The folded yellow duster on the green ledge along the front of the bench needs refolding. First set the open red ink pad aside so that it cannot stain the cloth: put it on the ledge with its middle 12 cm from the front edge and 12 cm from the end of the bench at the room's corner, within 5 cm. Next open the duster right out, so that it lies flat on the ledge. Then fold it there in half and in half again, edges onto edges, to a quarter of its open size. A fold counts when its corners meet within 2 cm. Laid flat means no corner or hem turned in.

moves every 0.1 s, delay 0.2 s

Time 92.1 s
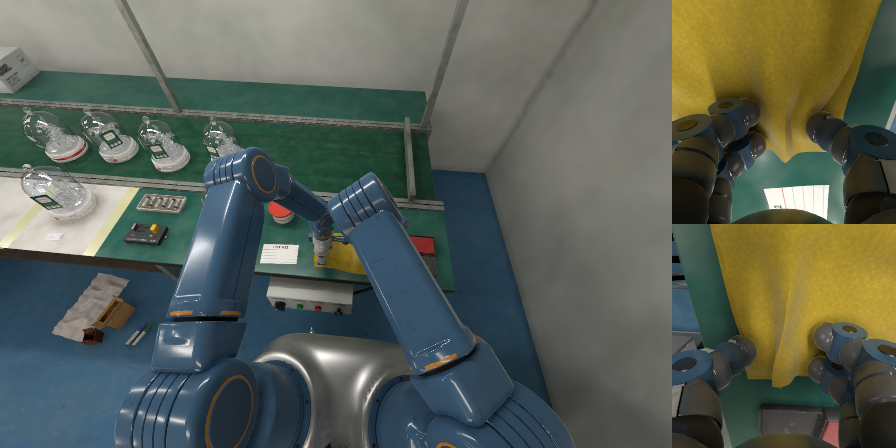C555 R538705352500600497510503599040t500468615i515531617m485530617e512587317 L490705362501600499490500401031t500528616i515474617m485475617e459585333

hold
R500500500
hold
Lt500499500i500501500
L500500501t500496499i500503499m500502500
L500500502499500500500t500493497i500505498m500505498
L500500502t500491496i500507497m500506498
L500500502m500506498
L500499501
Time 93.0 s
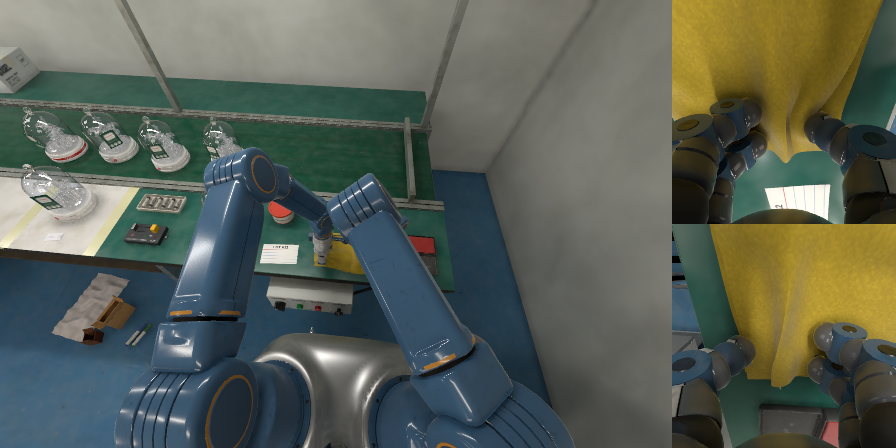C555 R538705352500600497510503599040t500467615i515531617m484530617e512587317 L490705362500600499490499401025t500524614i515477616m485477616e459586333

L500499501501500500500i500503499
L500499501502500500500t500498500i500502500m500502500
L500499502i500502500
L500499502501500500500
Lt500498500i500502500m500502500
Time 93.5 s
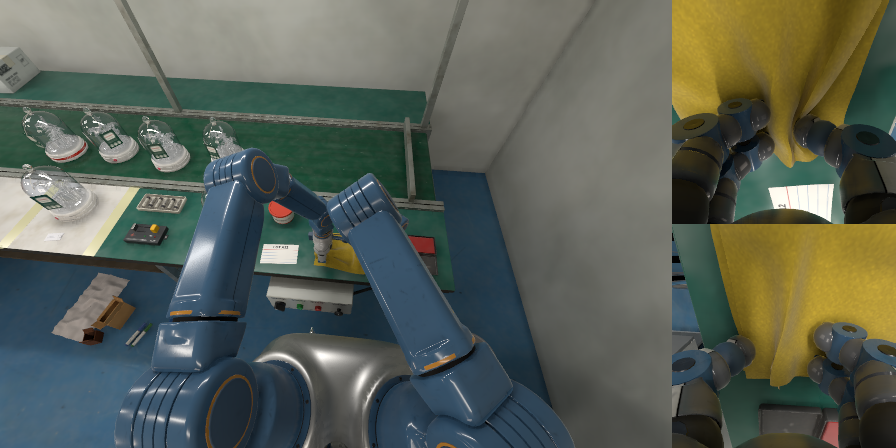C555 R538705352500600497510503599040t500467615i515531617m484530617e512587317 L490705363501600500490500401014t500518612i515482614m485482615e459586333

Li500502500
Li500502500
L500500500t500498500i500502500m500502500
hold
Li500502499m500502499
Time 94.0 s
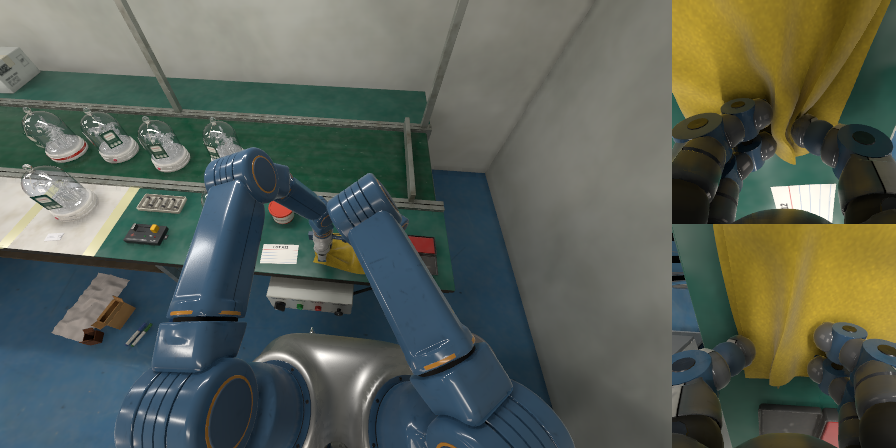C555 R538705352500600497510503599040t500467615i515531617m484530617e512587317 L490705364501600501490501401010t500516612i515483615m485484615e459585333

Lt500498499i500503499m500503499
Lt500498499
hold
hold
hold
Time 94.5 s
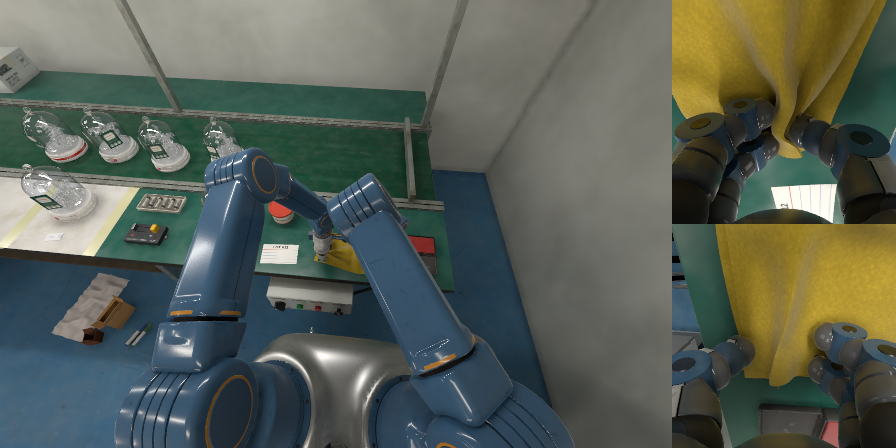C555 R538705352500600497510503599040t500467615i515531617m484530617e512587317 L490705364501600501490501401008t500515612i515485615m485486615e459586333

Li500503499
L500496501
L500491502t500498499
L501488502
L501486503
L501487503
L500489503t500498500
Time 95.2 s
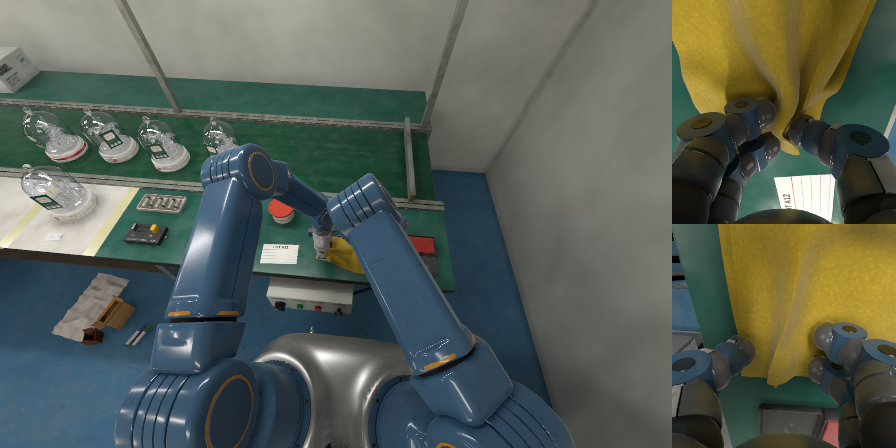C555 R538705352500600497510503599040t500467615i515531617m484530617e512587317 L490700365501600501490501401006t500515612i515485615m485486614e459582332

L500492501m500501500
hold
Li500503499
L500500500t500497499i500504499m500502500
hold
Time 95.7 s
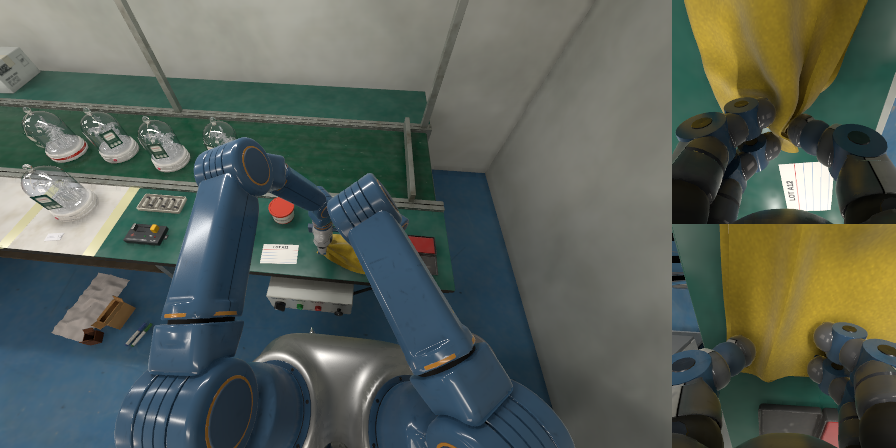C555 R538705352500600497510503599040t500467615i515531617m484530617e512587317 L490697366501600501490501401006t500514613i515485615m485487614e458580332

hold
Lt500498499i500503498m500502499
Li500502499
Lt500505504i500498503m500497503
Lt500503504i500499504m500500505
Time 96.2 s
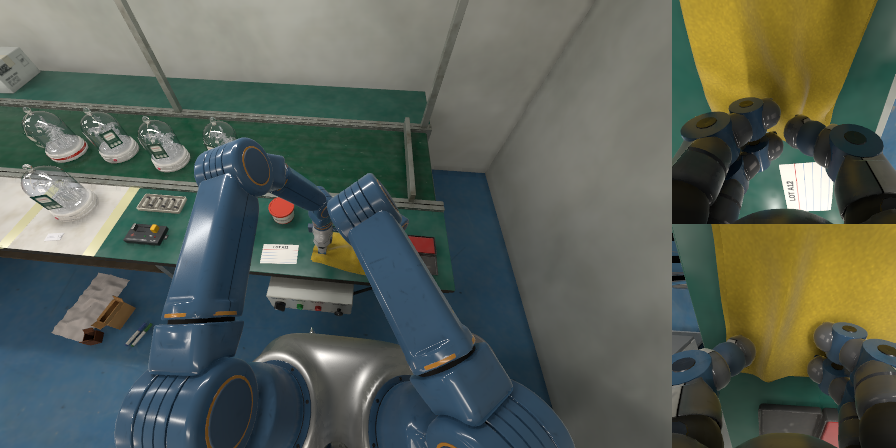C555 R538705352500600497510503599040t500467615i515531617m484530617e512587317 L490697366501600501490501401000t500511612i516489614m485489614e458580332

Lt500502504i500501505
Lt500499502i500504503m500505503
Lt500497501i500506501m500507500
Lt500506500i500498499m500498499
L500500500499501500500t500513500i500488497m500488497
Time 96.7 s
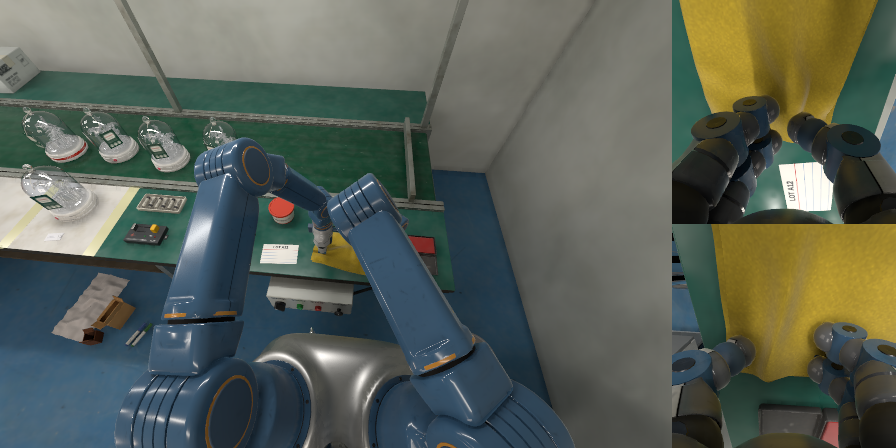C555 R538705352500600497510503599040t500467615i515531617m484530617e512587317 L490697366501600501490501401002t500513616i516489620m485489621e458580332

Lt500516500i500480498m500481499
L499501499t500518500i500478499m500478499
L499502499500500501500m500484500
L499503499m500489499
L499505499
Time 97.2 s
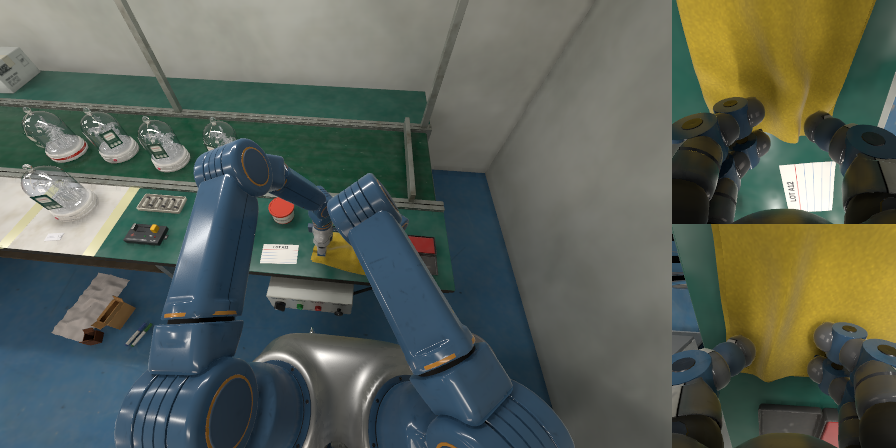C555 R538705352500600497510503599040t500467615i515531617m484530617e512587317 L490697366500600500489500401036t500531616i516472618m485473618e458581332

L498507498
L497508498
L498508498
L499505499m500499500
hold
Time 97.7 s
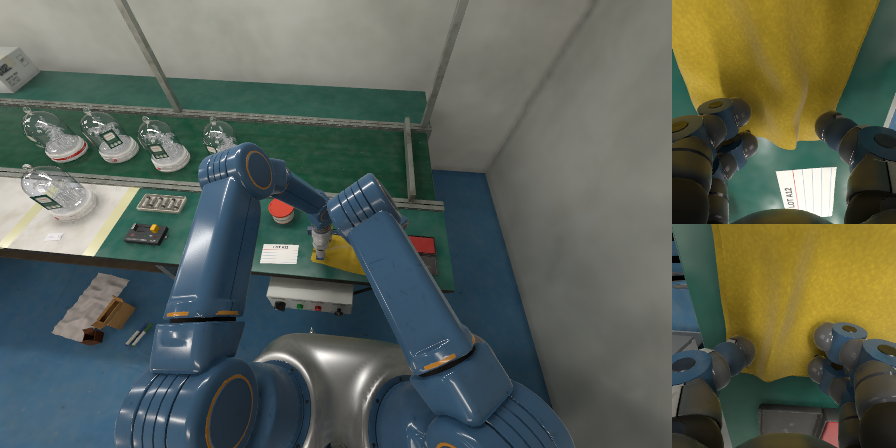C555 R538705352500600497510503599040t500467615i515531617m484530617e512587317 L489701365500600500489500401045t500535616i516467618m485467617e458583333

L500500499
L500500499
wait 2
L501504498501500500500
L502508497
L502507498
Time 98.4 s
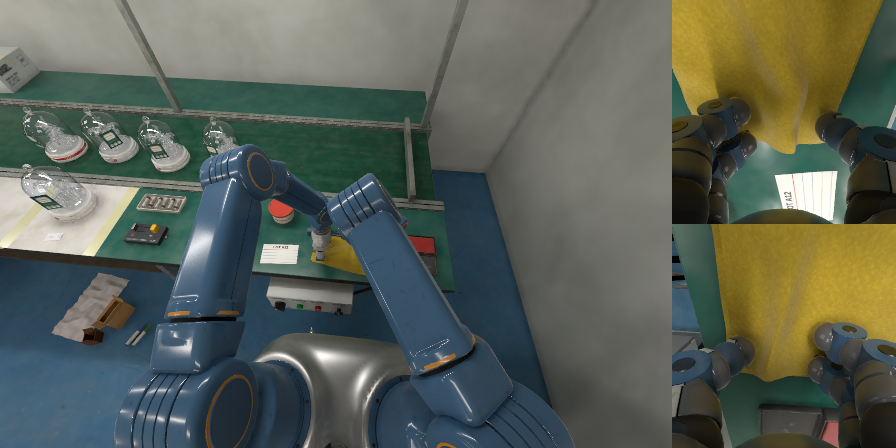C555 R538705352500600497510503599040t500467615i515531617m484530617e512587317 L489702364500600500489500401046t500535616i516467618m485467617e459584333

L501505500
hold
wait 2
L500501499t500506500i500494500m500495500
L500501497t500513500i500489500m500489500
L500501496t500522499i500484500m500484500
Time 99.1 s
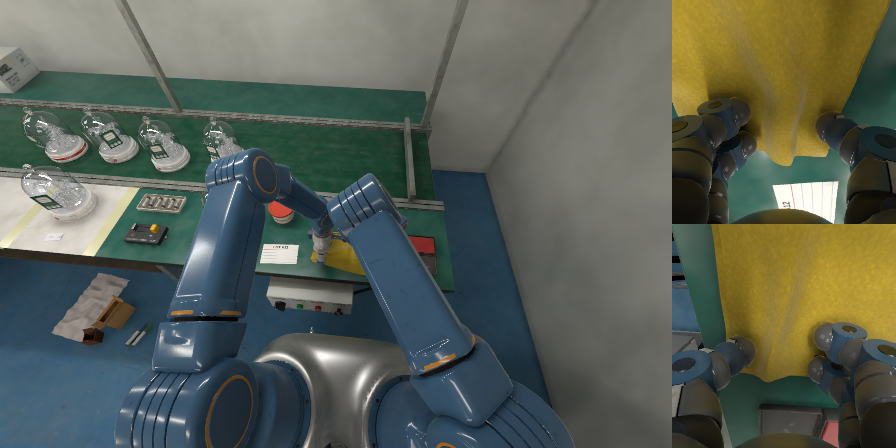C555 R538705352500600497510503599040t500467615i515531617m485530617e512587317 L489705364500600500489500401046t500535616i516467618m485467617e460586333

L499501496t500523498i500485499m500482499
L499501496t500520497m500484499
L499500497t500508499i500491499m500486499
L500499497498500500500t500498501m500490499
L500498497496500500500t500494502i500498500e489506501
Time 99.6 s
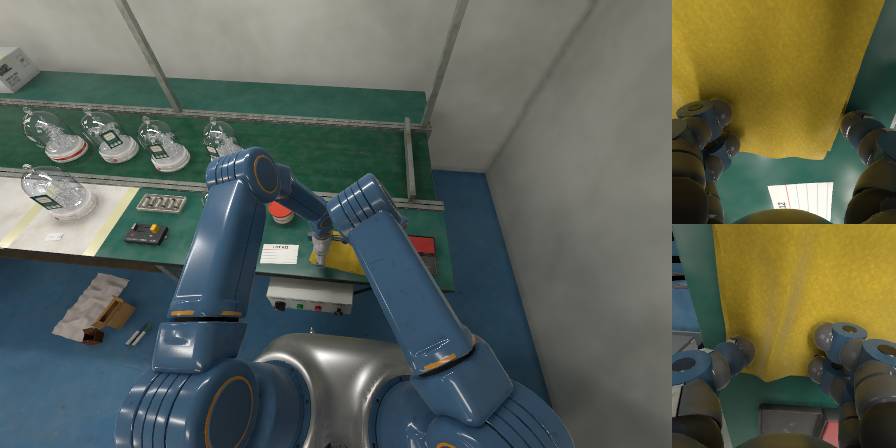C555 R538705352500600497510503599040t500467615i515531617m484530617e512587317 L489705362500600501489501401086t500559614i516451617m485449617e461585333

L499498497496500500500t500494501m500502500e491505501
L499499497t500496501m500505501e497501500
L500500497500500500500m500506501
L500500496501500500500m500505501
L500500497501500500500m500505501
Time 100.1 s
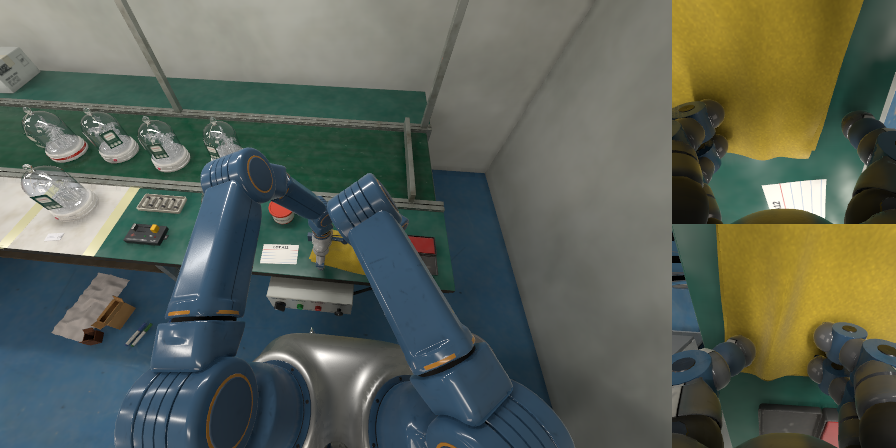C555 R538704352500600497510503599040t500467615i515530617m485530617e512587317 L489704361500600496489496401085t500554616i516448617m485444617e458585333

L500501498501500500500
L500501499502500500500m500503500
Lm500503500
hold
L500500499
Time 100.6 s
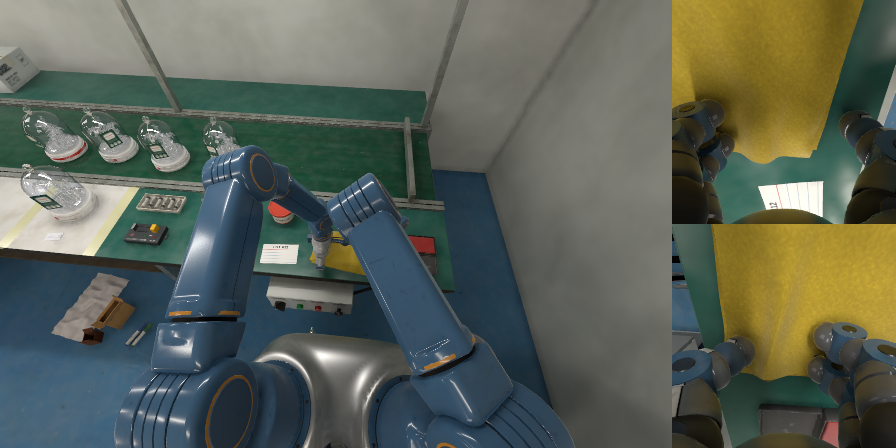C555 R538704352500600497510503599040t500467615i515531617m485530617e512587317 L489704360499600499489499401082t500553616i516448617m485449617e460584333

hold
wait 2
L501500502t500495500i500506500m500506500
L501500504t500489500i500512500m500511500
L501500504t500488500i500513500m500512500
L500500503t500489500i500512500m500512500
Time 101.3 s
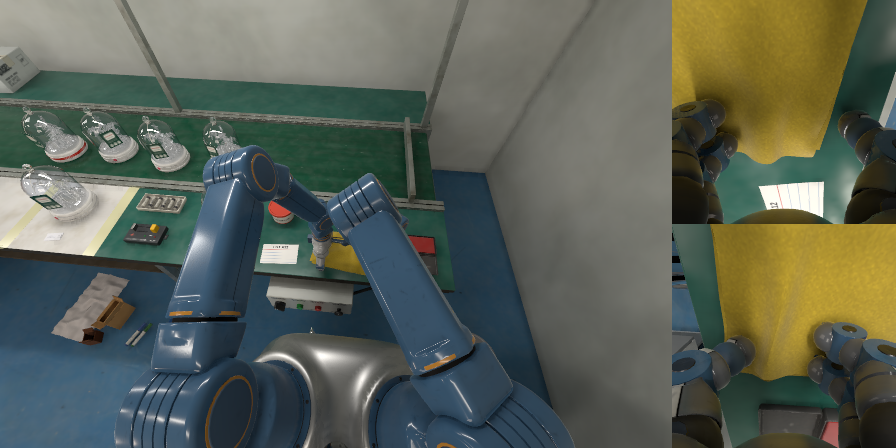C555 R538704352500600497510503599040t500467615i515531617m485530617e512587317 L489704361500600499489499401075t500550616i516452617m485453617e459584333

L500500502t500491500i500509500m500508500
L500500502t500495499i500504500m500504499
L500500503t500489497i500509498m500509498
L500500504t500484494i500513496m500514496
L501500503t500485495i500513497
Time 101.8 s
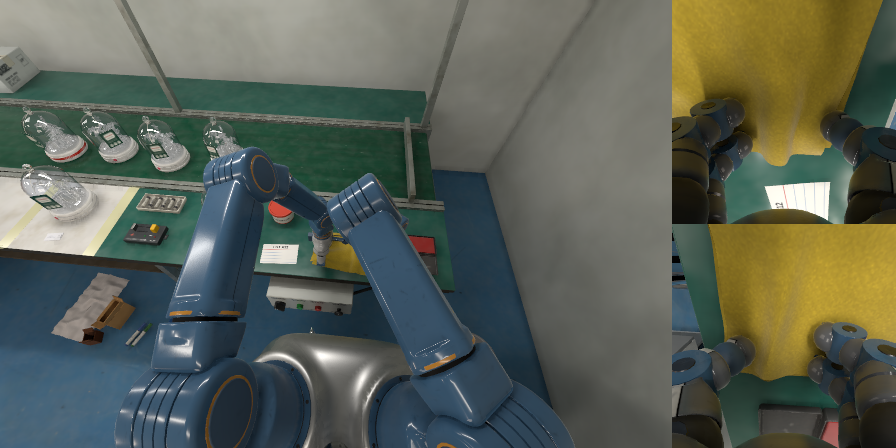C555 R538704352500600497510503599040t500467615i515531617m485530617e512587317 L489704362499600499489499401051t500537615i516464617m485464617e459585333

L501500503t500489497i500510498m500511498
L500499503t500508504i500495503m500494503
L500499503499500500500m500492503
hold
hold
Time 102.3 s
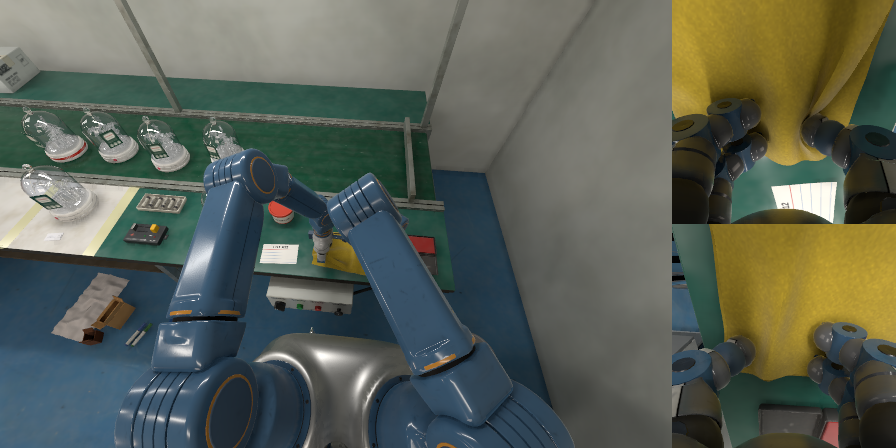C555 R538704352500600497510503599040t500467615i515531617m485530617e512587317 L490704364500600498489498401035t500529614i516471617m485472616e458587333

Lt500502500
Lm500498501
hold
Li499499500m500498501
hold
Lm500498500
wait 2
L500500501499500500500t500496500i500505500m500504500
L500500503t500490500i500511500m500510500
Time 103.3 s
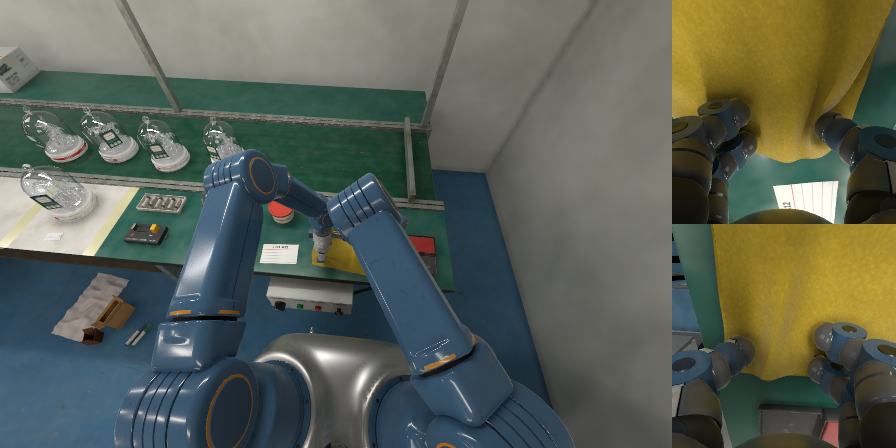C555 R538704352500600497510503599040t500467615i515531617m485530617e512587317 L490704364500600498489498401045t500534616i515467618m485467617e458587333

L500500504499500500500t500497499i500503499m500502499
L501500504t500491497i500508497m500507498
L501500503t500486494i500512495m500512496
L500499503499500500500t500485494i500513495m500513496
L500499502t500489496i500509497
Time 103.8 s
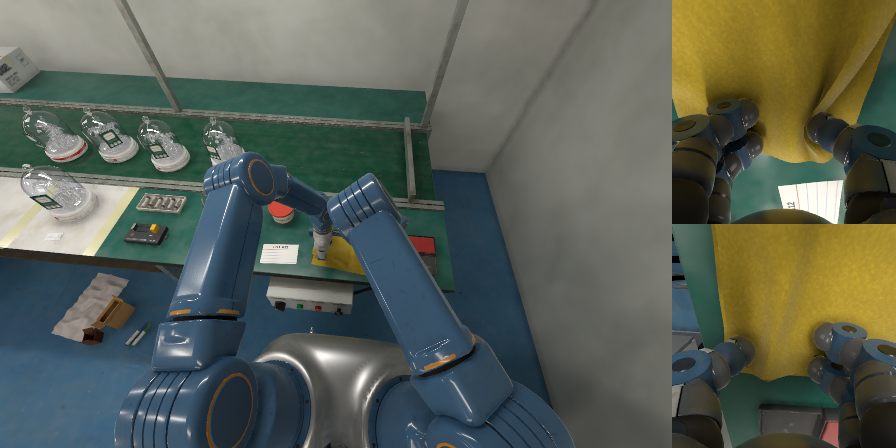C555 R538704352500600497510503599040t500467615i515531617m485530617e512587317 L490704366499600497489497401027t500525614i515476616m485475616e458589333

L500499502t500494498i500506498m500507498
Li500504499
Lt500499501i500503500
Lt500501502i500501502m500500501
Lt500503503i500498502m500498502
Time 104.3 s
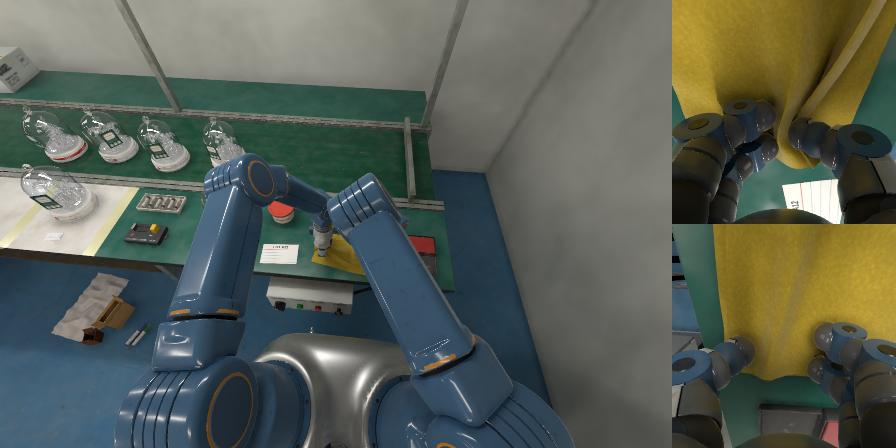C555 R538704352500600497510503599040t500467615i515531617m485530617e512587317 L490704367499600496489496401006t500514610i515486613m485485613e457589333

Lt500504503i500497503
Lm500497502
Lt500503502i500497502m500497502
Lt500503502
Li500498501
Lt500505502i500495501m500496501
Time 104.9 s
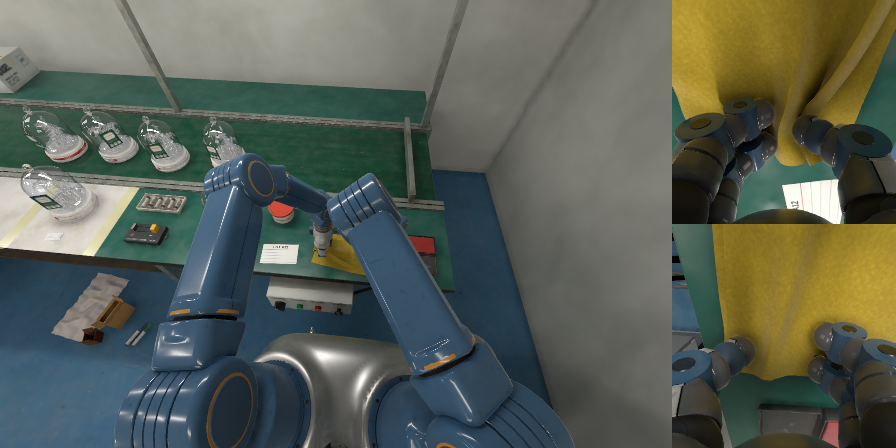C555 R538704352500600497510503599040t500467615i515531617m485530617e512587317 L490704367499600496489496401014t500519614i515483616m485482616e458589333

Lt500505501i500495501m500496501
Lt500506501i500494501m500494501
L501498499t500510501i500490501m500490501
L501496498t500514500i500486500m500486500
Lt500517500i500482500m500482500
L500497499t500517500i500482500m500482500
